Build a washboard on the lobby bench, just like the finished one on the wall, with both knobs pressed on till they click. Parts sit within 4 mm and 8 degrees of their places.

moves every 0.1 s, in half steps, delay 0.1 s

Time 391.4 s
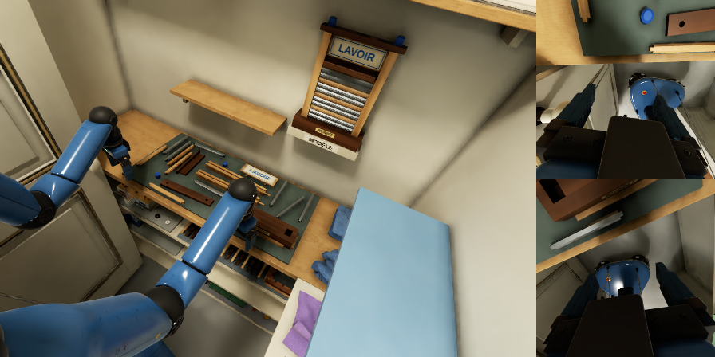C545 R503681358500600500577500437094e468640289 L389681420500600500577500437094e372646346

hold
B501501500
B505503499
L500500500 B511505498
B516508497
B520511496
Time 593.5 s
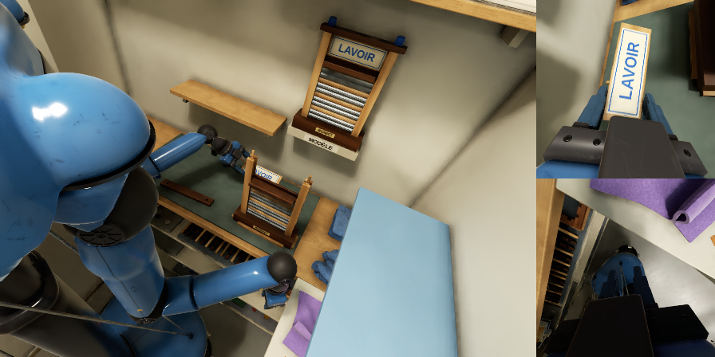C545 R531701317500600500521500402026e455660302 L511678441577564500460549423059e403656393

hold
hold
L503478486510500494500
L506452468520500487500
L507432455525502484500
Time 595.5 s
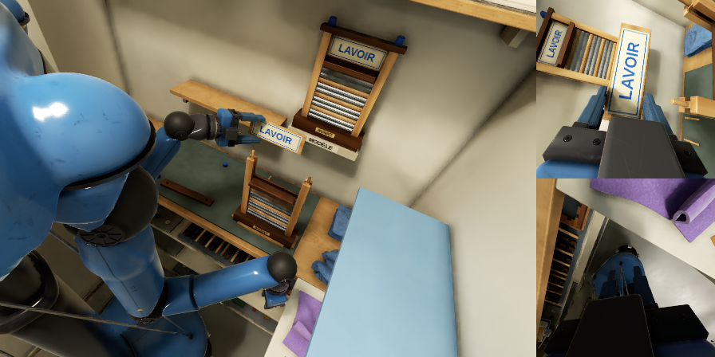C545 R531701317500600500521500402026e455660302 L513604405592513538493598483059e407657378

L529532441522500491500
L518536465511502495500
L508522486
L501508497502500499500
hold
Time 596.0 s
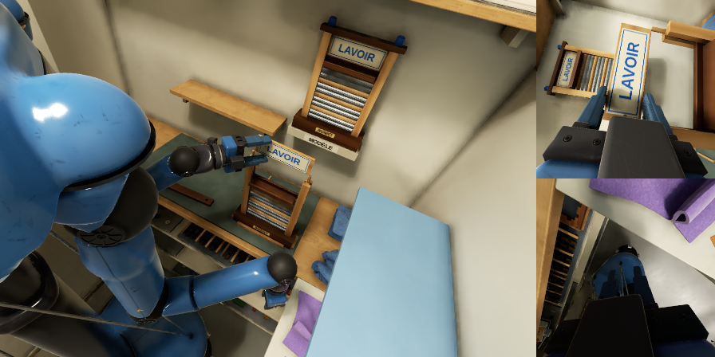C545 R531701317500600500521500402026e455660302 L519611392592500540500600500059e401658374

hold
hold
hold
L497504502
L495512503497500499500
L496526500
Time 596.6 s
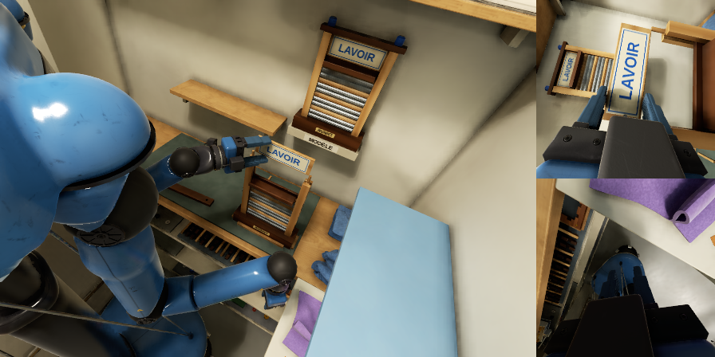C545 R531701317500600500521500402026e455660302 L518611392592500540500600500059e400658374

L499538498
L500540500
L500536500
L500546500501500502500
L500552500502500503500
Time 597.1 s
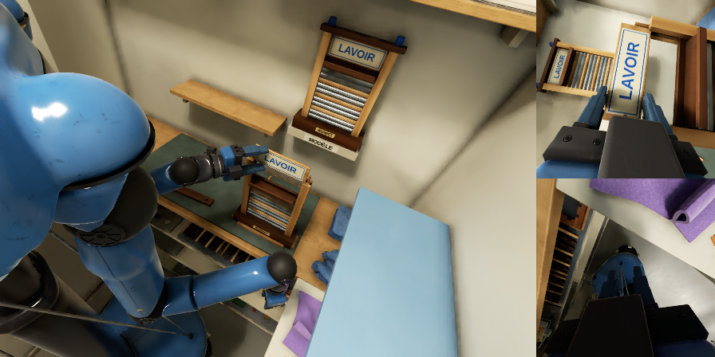C545 R531701317500600500521500402026e455660302 L518621392592500540500600499059e394659375

L500544500504502507500
L499530498505502511500
L501514497503500508500
hold
hold
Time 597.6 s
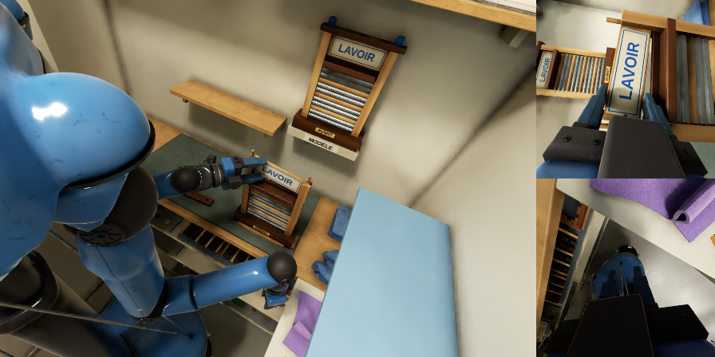C545 R531701318500600500521500402026e455660302 L518631392592505539494600502059e391660375

hold
hold
hold
L498498501
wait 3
L500500500500500500514
L500500500500500500505
hold
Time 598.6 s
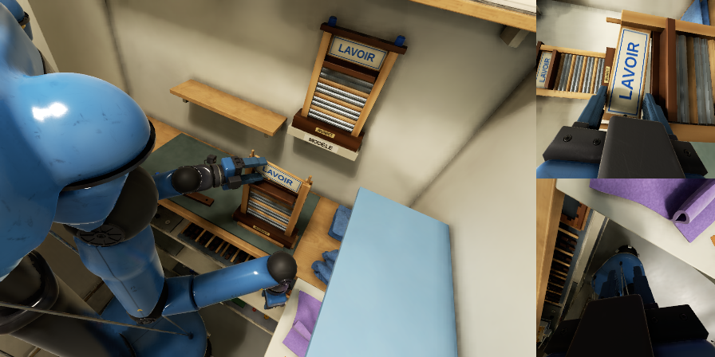C545 R531701317500600500521500402026e455660302 L518631392592505539494600502059e391660375

hold
hold
L500504500
hold
hold
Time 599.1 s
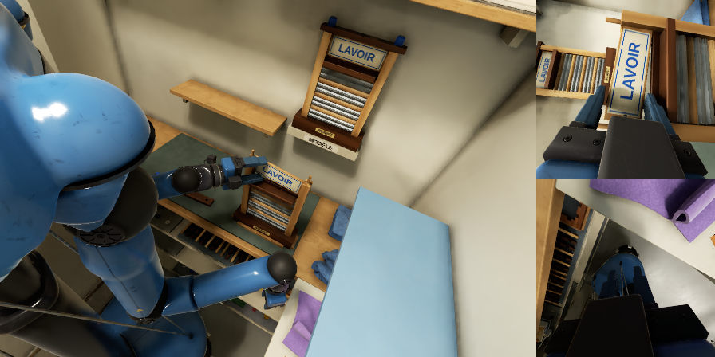C545 R531701317500600500521500402026e455660302 L518631392592505539494600502064e391660375

hold
hold
L491498496
L484498493
L478500490
L472500489500500500481
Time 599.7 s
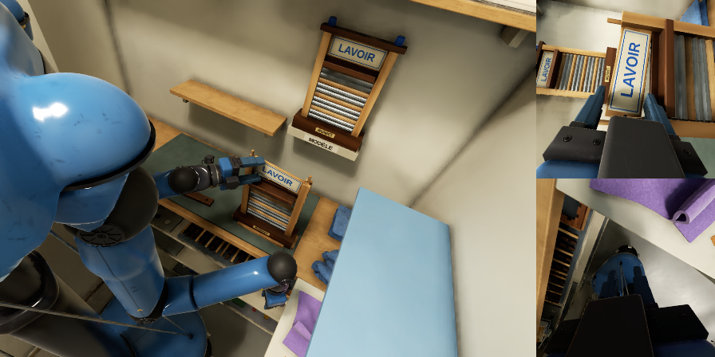C545 R531701317500600500521500402026e455660302 L516631391592505539494600502064e389660375

L463500486497500502500
L453506485489500505500
L453512492478500509500
L458518500471500514500
L461522506467502516500
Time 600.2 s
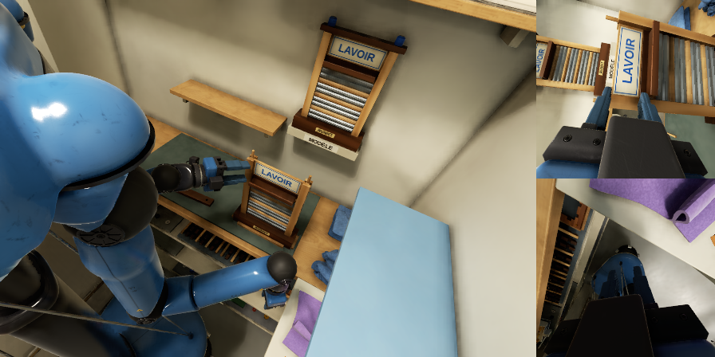C545 R531701317500600500521500402026e455660302 L504633388591514538488599490045e381661376

L459528507467502516500
L453536508467500516500
L448540511466500514500
L445544518466500514500
L443550522465498515500
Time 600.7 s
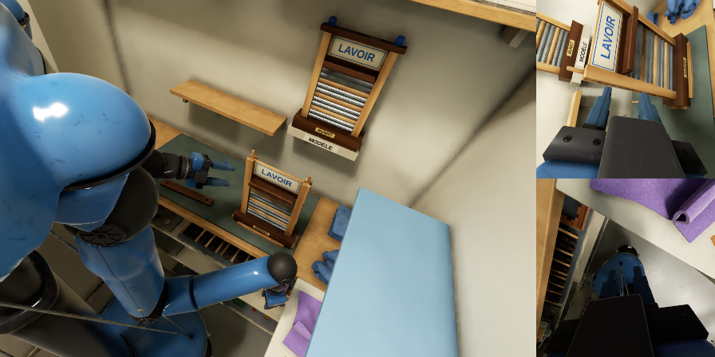C545 R531701317500600500521500402026e455660302 L491642391588538528474588460045e372660376

L439554524465498515500
L438558529466498514500
L435560536466498514500
L433562540466498514500
L433566544466496514500
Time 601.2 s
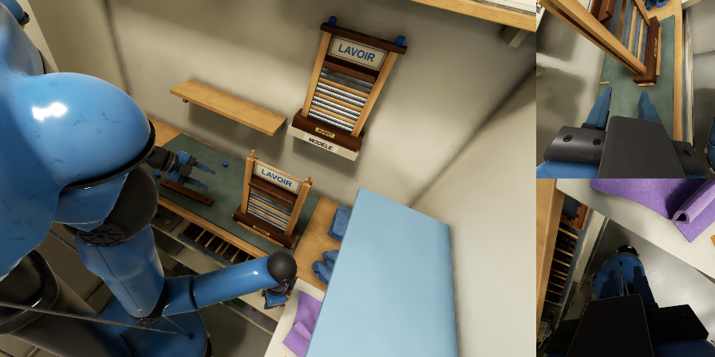C545 R531701318500600500521500402026e455660302 L474658400581557513464566433045e358658370

L434568546466496514500
L435566548466496514500
L438566548466496514500
L439568550466496514500
L441570549466496517500
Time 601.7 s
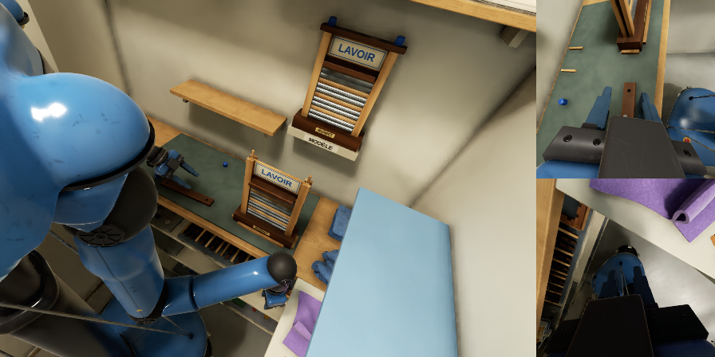C545 R531701317500600500521500402026e455660302 L456677413572569495460536415045e363657356

L444568547466494517500
L447566543468494517500
L455558533472496515500
L465544524480496513500
L482524513489498509500
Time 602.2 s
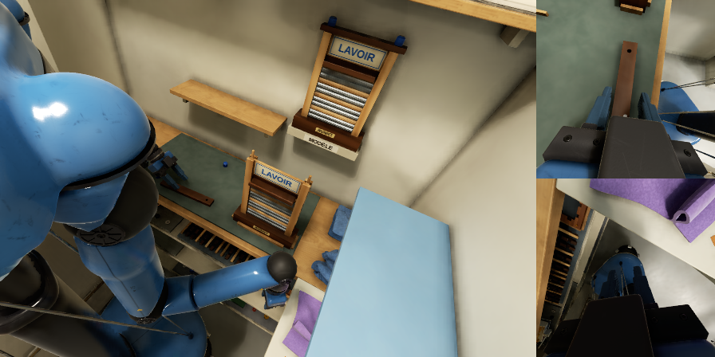C545 R531701318500600500521500402026e455660302 L442694424564573476462504408045e375659362

hold
hold
L500500500
hold
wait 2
L501502502
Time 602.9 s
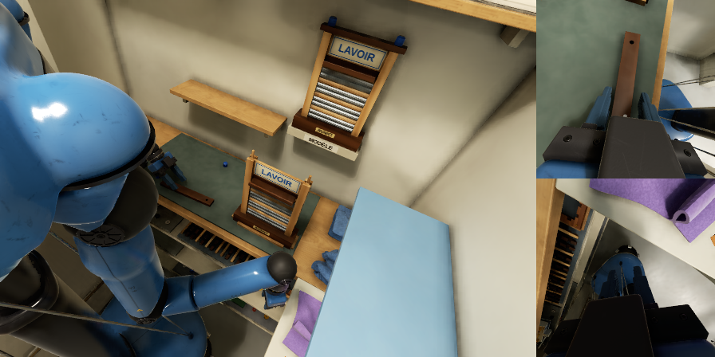C545 R531701317500600500521500402026e455660302 L440696425562575475462500408045e376660365

hold
hold
hold
L510514494500498500500
L524528490
